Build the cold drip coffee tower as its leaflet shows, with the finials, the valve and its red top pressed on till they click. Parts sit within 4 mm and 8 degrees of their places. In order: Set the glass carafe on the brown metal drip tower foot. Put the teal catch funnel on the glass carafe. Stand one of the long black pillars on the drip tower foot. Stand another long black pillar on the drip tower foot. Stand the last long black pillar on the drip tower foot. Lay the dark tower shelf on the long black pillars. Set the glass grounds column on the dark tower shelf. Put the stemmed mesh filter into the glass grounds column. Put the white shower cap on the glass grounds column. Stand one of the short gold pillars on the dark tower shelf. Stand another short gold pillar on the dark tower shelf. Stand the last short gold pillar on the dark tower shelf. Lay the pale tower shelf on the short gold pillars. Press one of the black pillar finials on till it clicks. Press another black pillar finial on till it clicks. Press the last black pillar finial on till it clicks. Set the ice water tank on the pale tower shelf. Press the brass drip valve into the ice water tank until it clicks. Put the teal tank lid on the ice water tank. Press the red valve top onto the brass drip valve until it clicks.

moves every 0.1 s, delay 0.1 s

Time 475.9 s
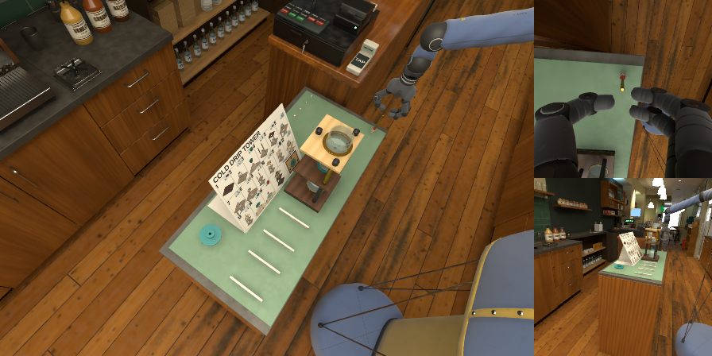C562 R650724456500600500582500443022t500476658i515521660m485521660e741588425

R500498499
hold
hold
R499506498
R498514497500501500500
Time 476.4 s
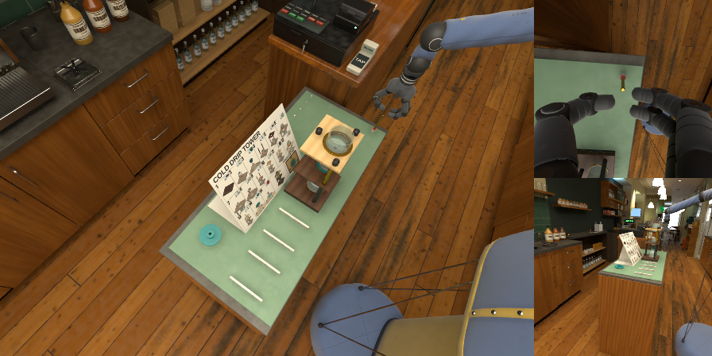C562 R650724456500600500582500443022t500477658i515522660m485522660e741588425

R499518497
R500519498
R501517498
R500512498
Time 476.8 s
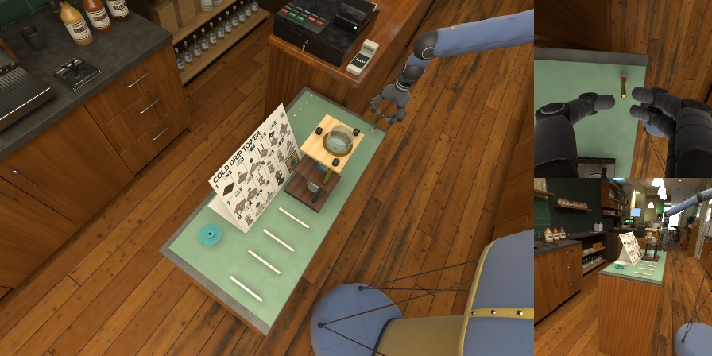C562 R649734456501600499582499442023t500477658i515522660m485522660e736588427

R500506498
Re509519496
Re510518496
R501498499
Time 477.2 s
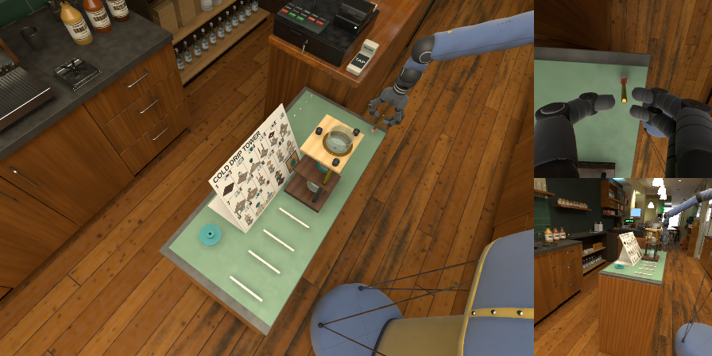C562 R649736456500600500582500442023t500477658i515522660m485522660e734589427

Re510518496
hold
Re509518496
R501498498
Re510518496
R501498499
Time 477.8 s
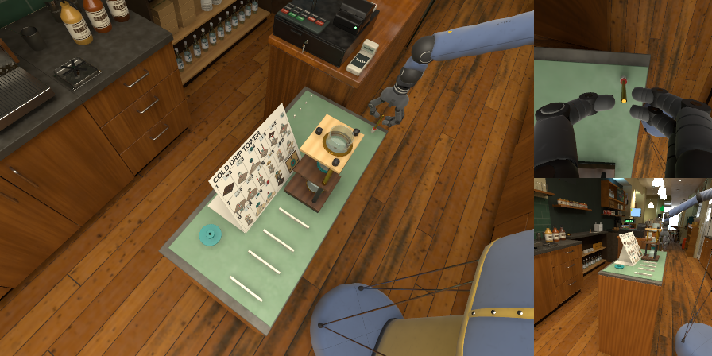C562 R649736456500600500582500442023t500477658i515522660m485522660e735589427

Re509518496
hold
Rt500505500i500495500m500495500
hold
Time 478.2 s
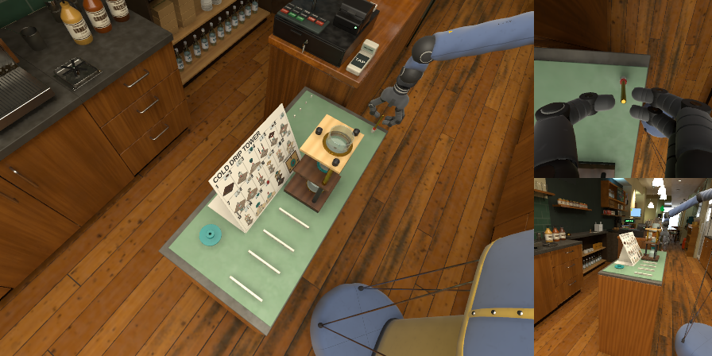C562 R650736456500600500582500442022t500477658i515522660m485522660e735589427

Ri500495500m500494499
Rt500503500i500495500m500494499
Rt500503500i500495500m500495500
Rt500503500i500495500m500495500
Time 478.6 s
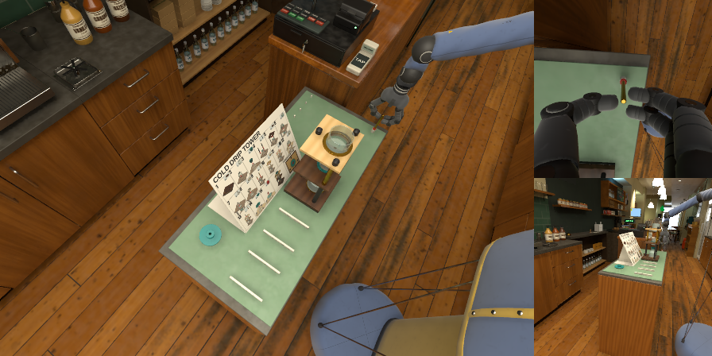C562 R650736456500600500582500442010t500482659i515516660m485515660e735589427

Rt500504500i500495500m500495500
Rt500504500i500495500m500495500
Rt500504500i500495500m500495500
Rt500501500i500499500
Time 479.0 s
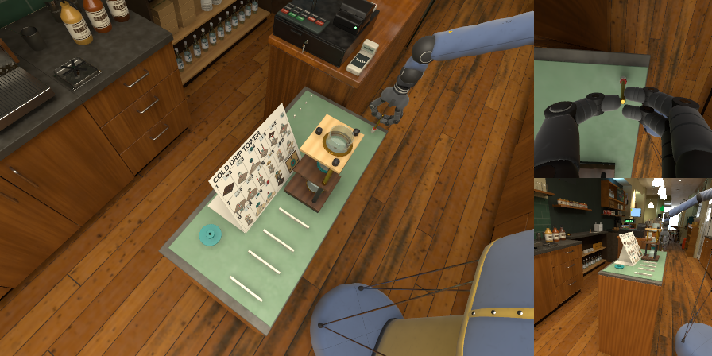C562 R650736456500600500582500442001t500486659i515510660m485509660e735589427

Rt500501498i500498498m500499499
Rt500504497i500496497m500498498
Rt500506496i500494496m500497497
hold
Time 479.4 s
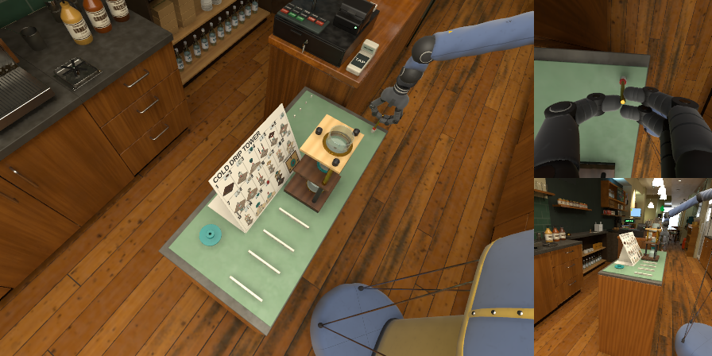C562 R650736456500600500582500442000t500487658i515510660m485506659e735589427

Rt500506497i500493497m500497499
Rt500506497
R500498498t500505497i500493497m500499500
Rt500503499i500495498m500502501
R500498498t500502499
hold
Rm500501501
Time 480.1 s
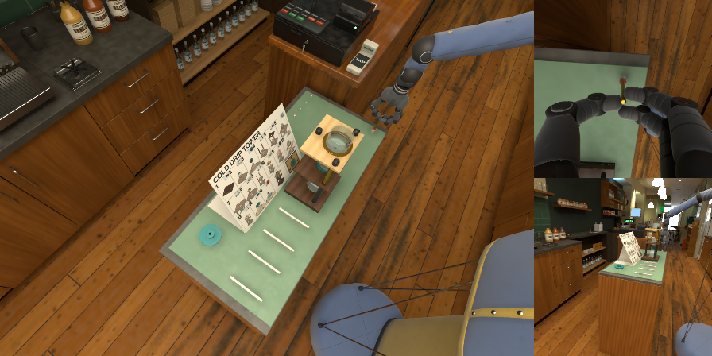C562 R650736456500600500582500442000t500488658i515510660m485504658e735589427

hold
R500497498
R500491498
R500485498
R500481499t500503498i500495497
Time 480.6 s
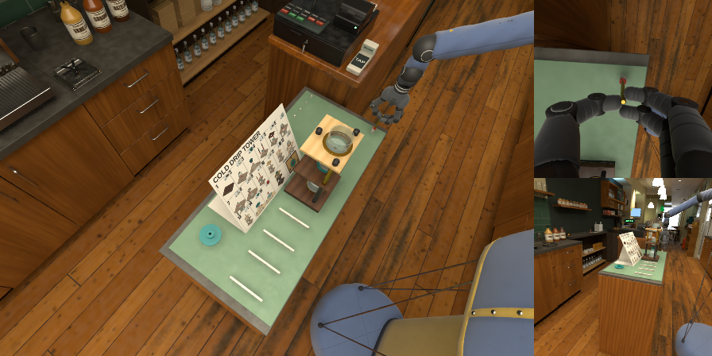C562 R650734456500600500582500442000t500488659i515510661m485505659e736589427

R500482499i500494497m500499500
R500489498t500503499i500495497
R500495498
hold
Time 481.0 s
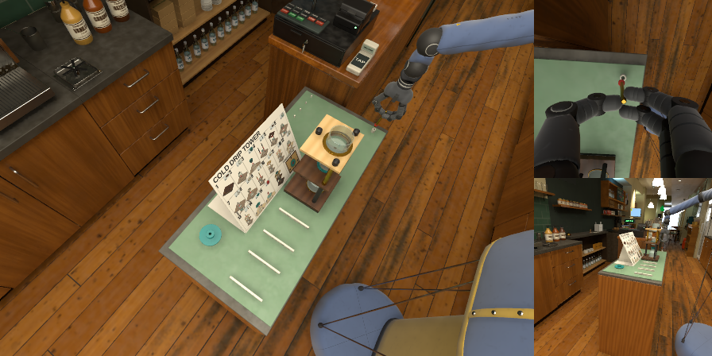C562 R650729456500600500582500442000t500488659i515510661m485505659e739589426

Re505512498
hold
hold
R493495496
R486492493e491504504
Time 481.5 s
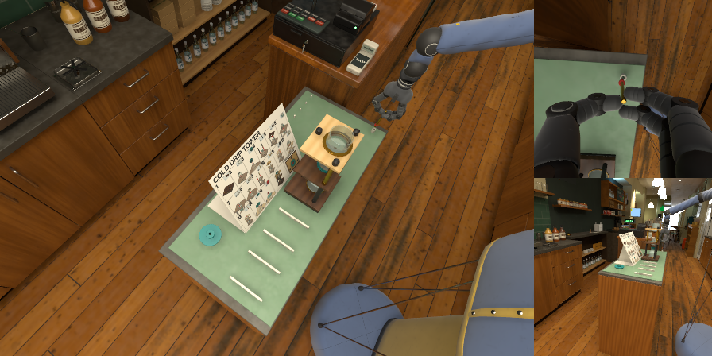C562 R649729456500600500582500442000t500488659i515510661m485505659e739589426

R479490490
R475488488
R472485488
R474485487
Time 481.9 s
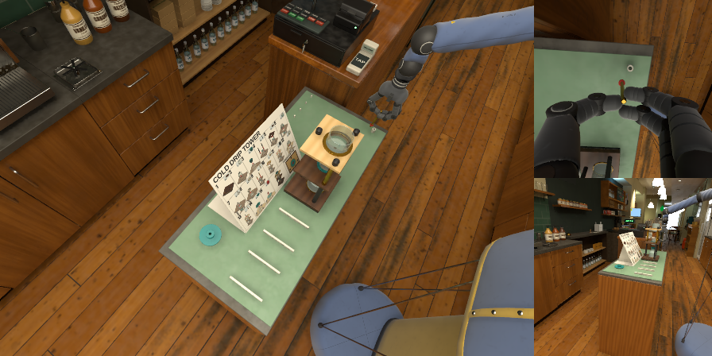C562 R642726453500600500582500442000t500488659i515510661m485505659e733589428

R475483486
R476481486e488510504
R477478486e488509503
R480477484i500494497e487498504
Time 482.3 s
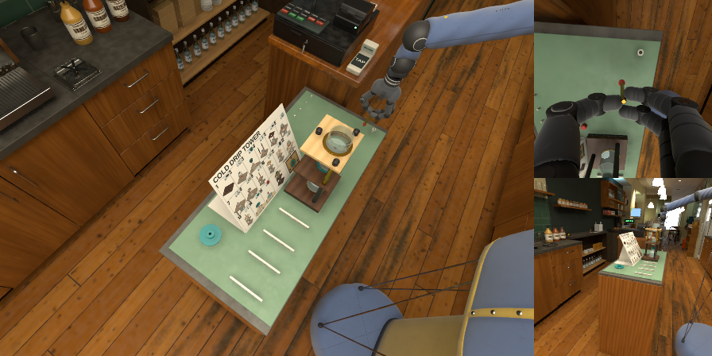C562 R630719448500600500582500442000t500488659i515510661m485505659e726588430

R480472483t500503498i500493496e487490503
R483471482t500502499i500494497e486486502
R485469483500500499500
R486466483t500503498i500493496
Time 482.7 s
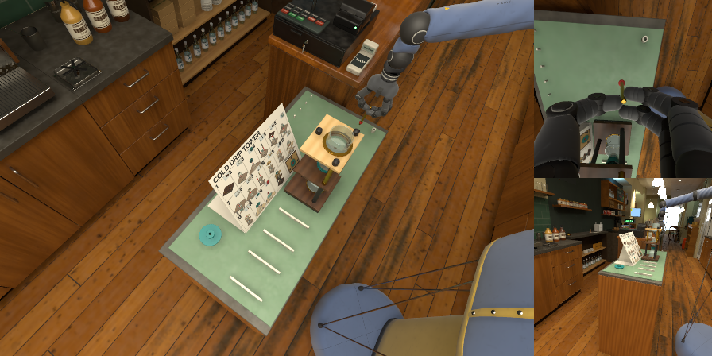C562 R620708441500600500582500442000t500488659i515510661m485505659e721585431

R487468483500500499500t500504498m500499499
R488469483t500505497i500492496
R488469482t500506497i500492495m500498499
R487468482500500499500i500491495m500498499e485480501
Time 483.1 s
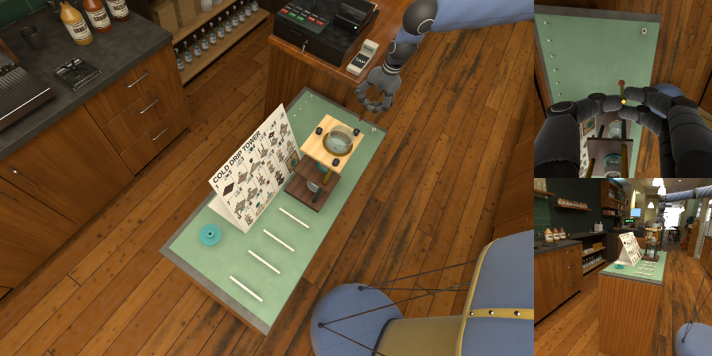C562 R614694434501600501582500442000t500488659i515510661m485504658e717580432

R486468482e482473500
R486467482500500499500e484472499
R487468482t500505497i500492495e484472497
R487467483499500499500t500504498i500492496m500500501e485475497
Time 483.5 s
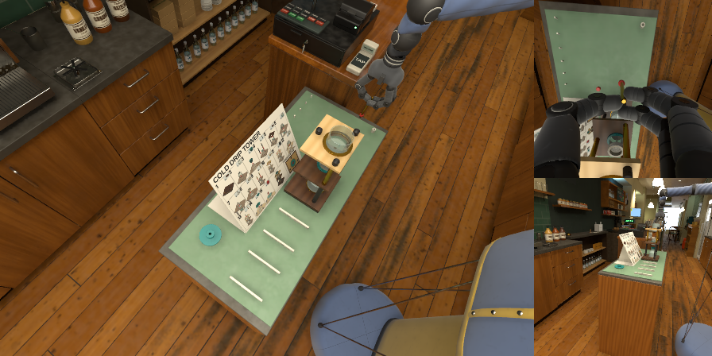C562 R608680427502600501582499442000t500488659i515510661m485503658e710570432

R488468483e485476496
R487468483500500499500t500505497i500491495m500499500e484472495
R487468482i500492495m500499499e485471494
R487468482500500499500t500504498m500500499e485475494
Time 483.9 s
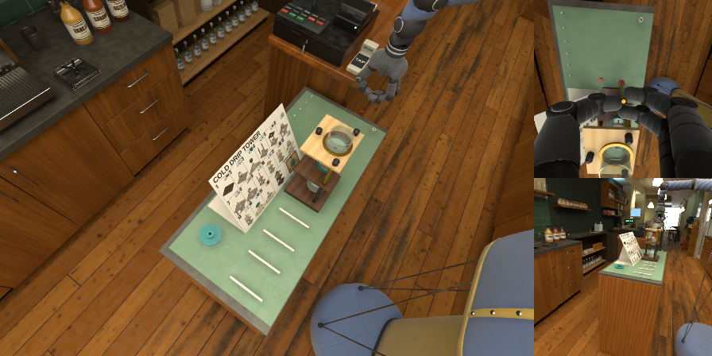C562 R601666421502600501582498442000t500488659i515510661m485503659e703557430

R486469481t500502499i500494496m500502500e483475493
R486471480499500499500e483470491
R485473478e482471490
R483475476500500499500e480481493
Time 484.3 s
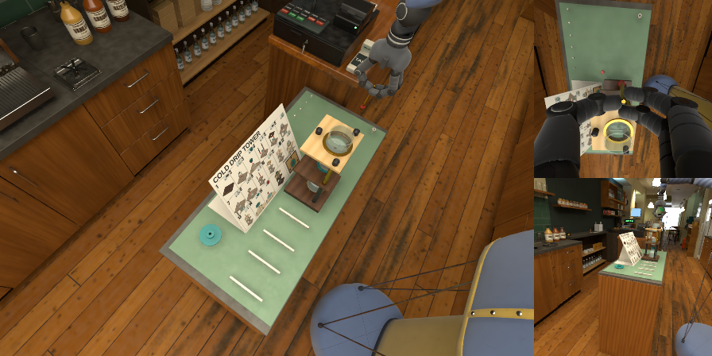C562 R595653413504600501582497442000t500488659i515510661m485504658e696543427

R483479474e479486494
R482482473e480479491
R482486473e479474487
R482488471t500503498i500493496m500499500e478480489
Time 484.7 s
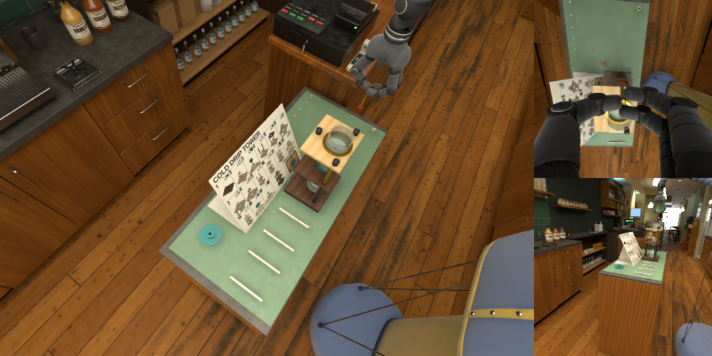C562 R587644403505600501581497442000t500488659i515510661m485505658e686533423

R482490470t500503499i500494496e478489493
R482492470e478494495
R482494470e477494494
R482496471e477495494
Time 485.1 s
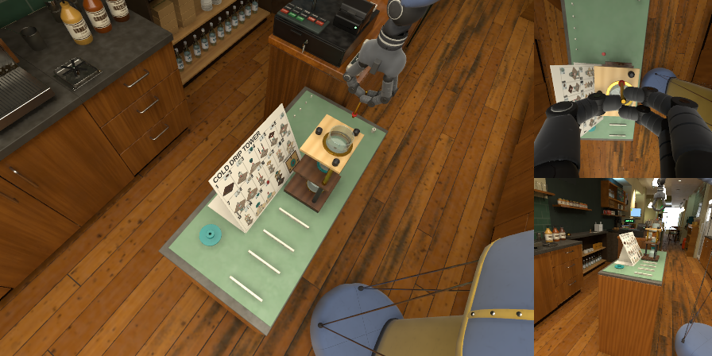C562 R578640390505600501581497442000t500488659i515510661m485504658e675525418

R484501473
R487507478
R493510487
R498511494
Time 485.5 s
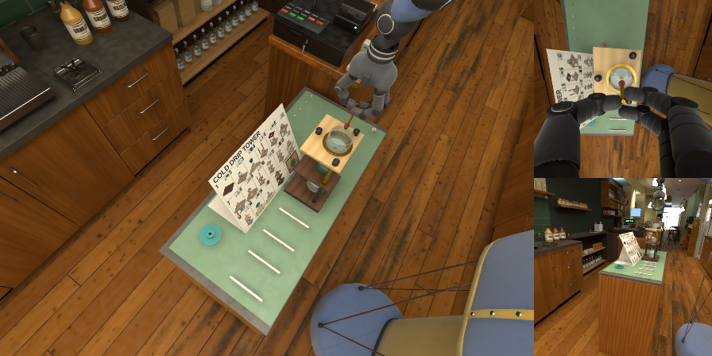C562 R571641380505600501581497442000t500488659i515510661m485504658e664523415

R501506498
hold
hold
hold
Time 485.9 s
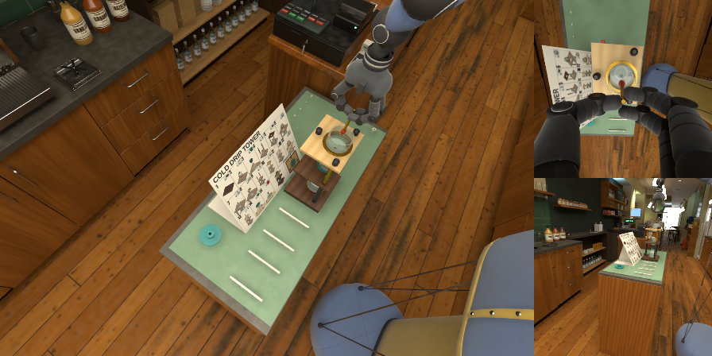C562 R570645379505600500581497442000t500488659i515510661m485504658e662525416

hold
hold
R500499498
R500500498
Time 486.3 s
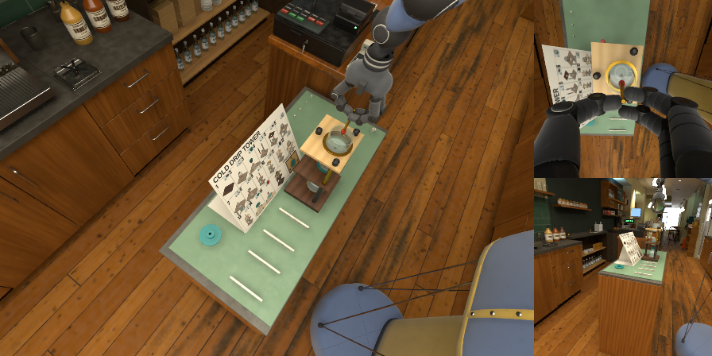C562 R570645378505600500582497442000t500488659i515510661m485504658e662525416

hold
hold
hold
R501505498
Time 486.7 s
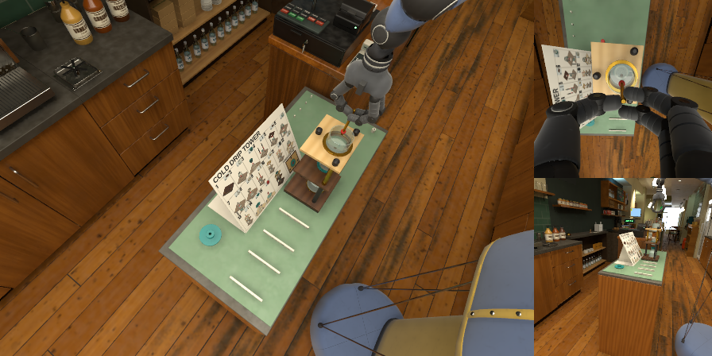C562 R570645378505600500581497442000t500488659i515510661m485504658e662525416

R501512499
R501516499e497509504
R501516499e497509504
R501516499e497511505
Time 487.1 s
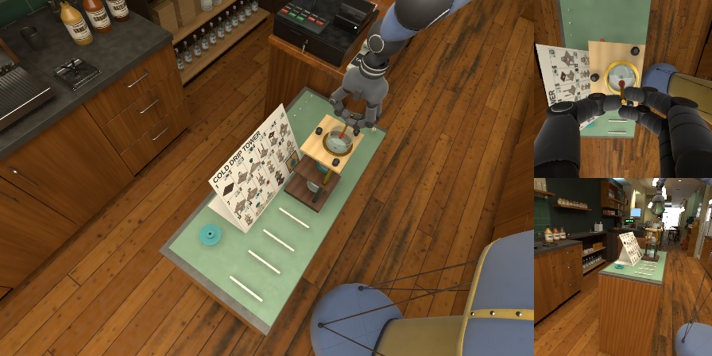C562 R570651379505600500581496442000t500488659i515510661m485504658e661527417

R501516499e498511505
R502516498
R502515499
R501514499
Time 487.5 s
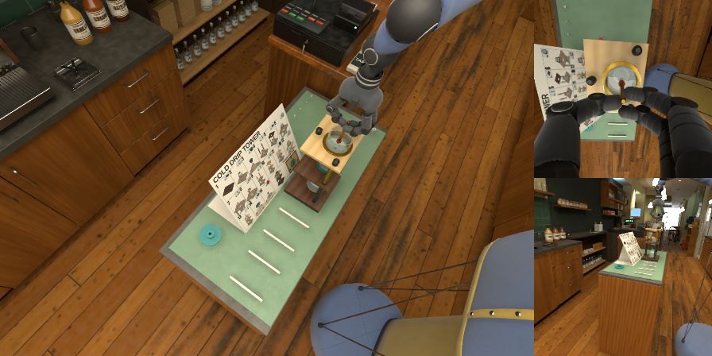C562 R571659379505600500581496442000t500488659i515510661m485504658e659531418

R501511498
hold
R500500498
hold
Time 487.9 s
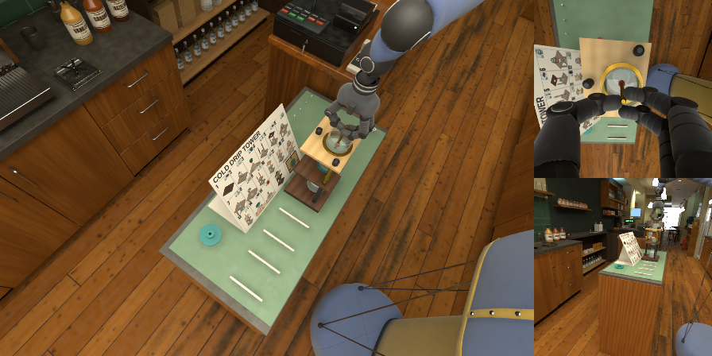C562 R571663379505600500581496442000t500488659i515510661m485504658e657534420

hold
R500501498
R500503498
R500504498
R500504498
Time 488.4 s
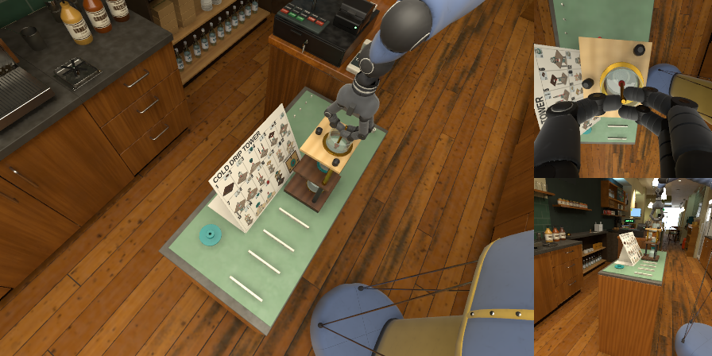C562 R571664379505600500581497442000t500488659i515510661m485504658e657535420

R501502498
hold
hold
hold
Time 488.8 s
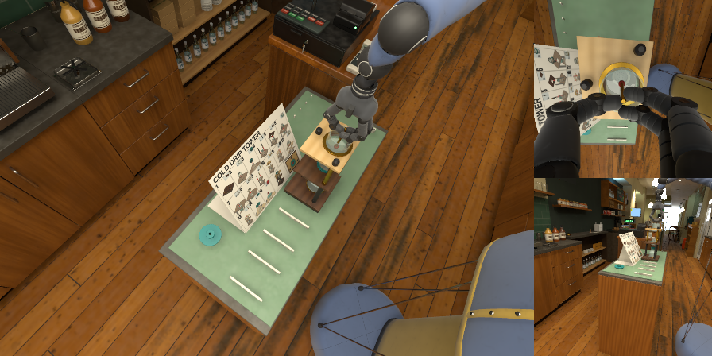C562 R571666379505600500581496442000t500488659i515510661m485504658e657536420

hold
R500501498
R500504498
R500505498
R500504498i500493496
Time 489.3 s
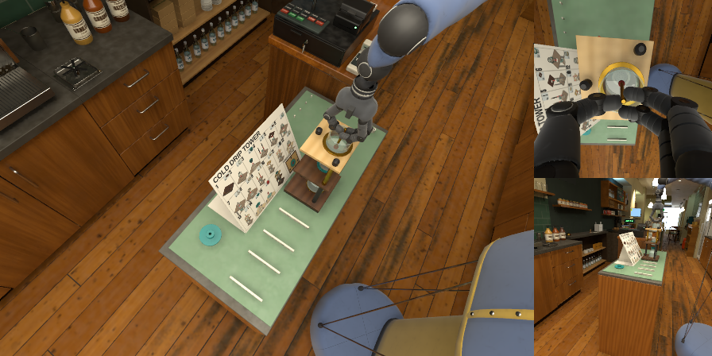C562 R571667379505600500581497442000t500488659i515510660m485504658e656536420

hold
Rt500504498m500499500
Rt500505497i500492496m500498499
Rt500506497
Rm500498499
R501499498
R501497498
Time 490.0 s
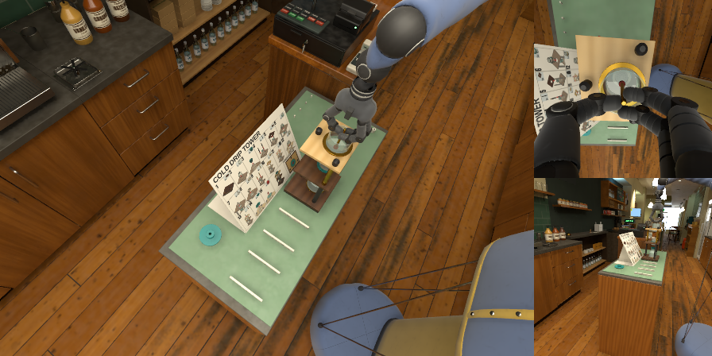C562 R571667379505600501581497442000t500488659i515509659m485503658e656537421

R500495498t500505498
R500494498t500503499i500494497m500501501e502497500
Rt500502499m500502501
Rt500503498m500501500
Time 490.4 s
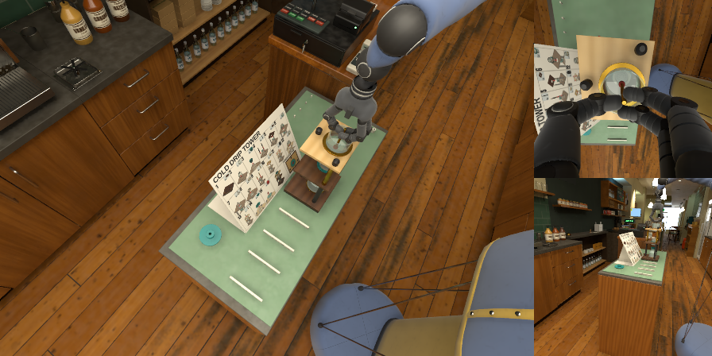C562 R571667379505600500581496442000t500488659i515509660m485503658e656536420

Rt500504497i500493496m500500499
Rt500505497m500499499
Rt500506497i500492496m500498499
R501500498i500491495
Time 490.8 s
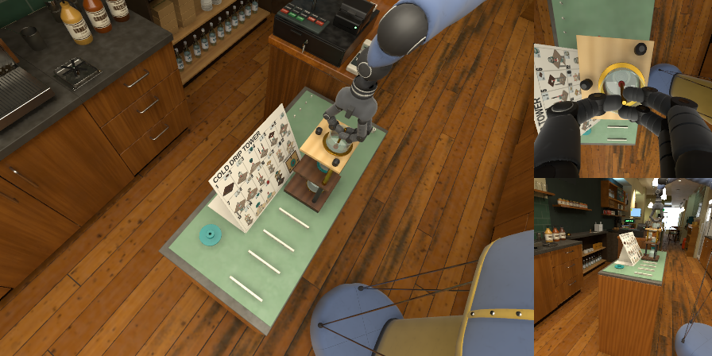C562 R571666379505600500581497442000t500488659i515509660m485504658e656535420

R501502498t500504497i500493496
Rt500501499i500498499m500500499
R500498498t500499500i500501500m500502500
Rt500497500i500503500m500503500
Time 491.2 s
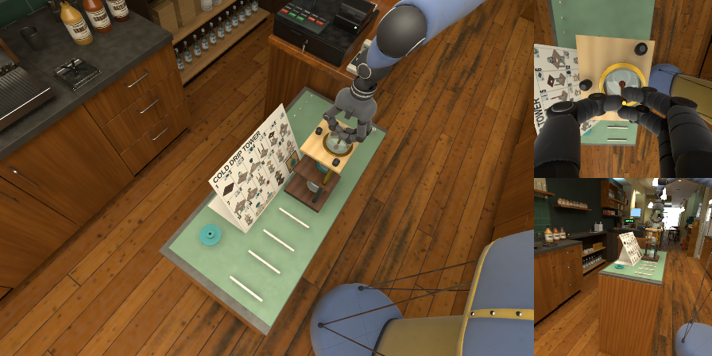C562 R571667379505600501581497442000t500488659i515509660m485503658e656536420

Rt500496500i500504500m500504501
Rt500495500i500505500m500505501
Rt500491500i500510500m500514501
Rt500494500m500513501
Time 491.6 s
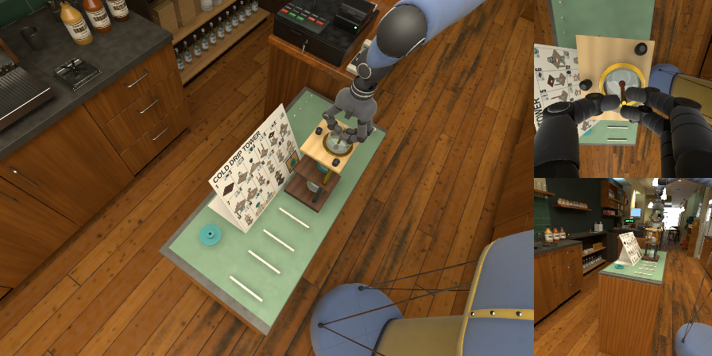C562 R571667379505600500581497442005t500483659i515513660m485508658e656536420

Ri500506500m500510501
Rm500505501
R500495498
R500485498
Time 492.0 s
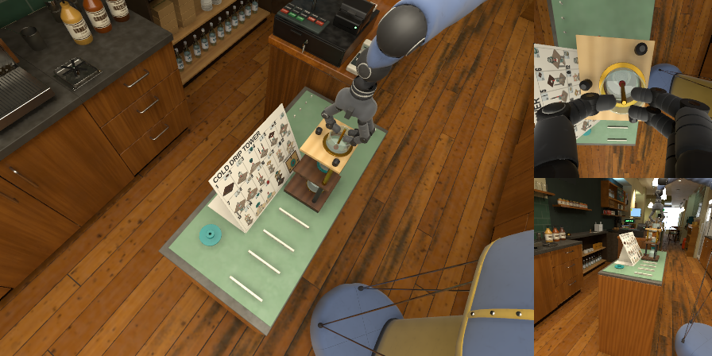C562 R571667379505600500581497442019t500478659i515521660m485520659e656536420

R495478495500499500500t500499500i500501500m500502501
R482478488500497500500
R469487481501496500500t500498500i500502500m500502501e469490485
R459502477501495500500m500502500e455496482
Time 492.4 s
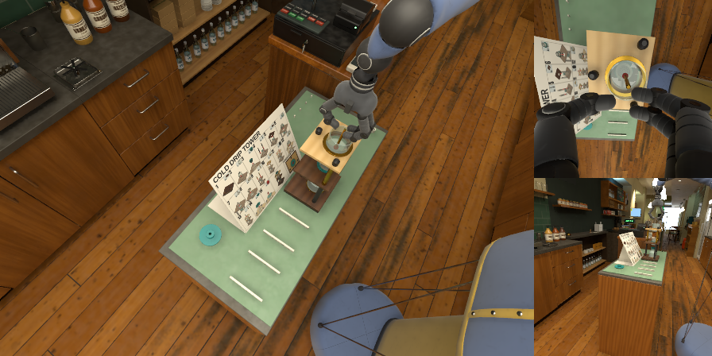C562 R565659376504600501583497445021t500478659i515521660m485521660e654532418

R457515475501494500500t500497500i500502500m500502500e451506484
R457519475501494500500e450511484
R458519476501494501500t500497500i500503500m500503500e453513483
R458519476501494502500i500502500e454513481
